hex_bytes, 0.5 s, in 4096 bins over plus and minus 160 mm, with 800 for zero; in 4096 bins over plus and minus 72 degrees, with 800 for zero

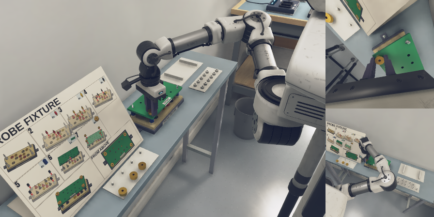R -48 622 789, 0 100 0, -63 0 77, 24. Base. Camera 710, -1 61 79, 100 1 0

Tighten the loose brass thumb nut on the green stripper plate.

8027FA8057FF801790AF7800800800
